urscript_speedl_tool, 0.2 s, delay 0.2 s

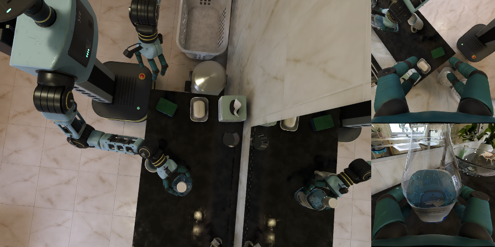R -15 1009 -186, 61 31 -73, -75 -9 -66, 63, tips 19 -41 131, 19 38 131, -19 39 131, -19 -42 131. L -119 813 260, -4 90 -44, -65 32 69, 58, tips 18 37 131, 19 -37 131, -19 -37 131, -19 37 131. Camera 1189, 0 100 8, 100 0 0

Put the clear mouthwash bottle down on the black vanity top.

speedl(in_tool([-0.133, 0.043, 0.116, 0.05, -0.06, 0.07]), a=5) # right
rq_move(145) # right
set_thumb([0.000, 0.000, 0.000]) # right
set_index([0.000, 0.000, 0.000]) # right
set_middle([0.000, 0.000, 0.000]) # right
set_ring([0.000, 0.000, 0.000]) # right
speedl(in_tool([0.000, 0.000, 0.000, 0.00, 0.00, 0.00]), a=5) # left
rq_move(123) # left
set_thumb([0.000, 0.000, 0.000]) # left
set_index([0.000, 0.000, 0.000]) # left
set_middle([0.000, 0.000, 0.000]) # left
set_ring([0.000, 0.000, 0.000]) # left
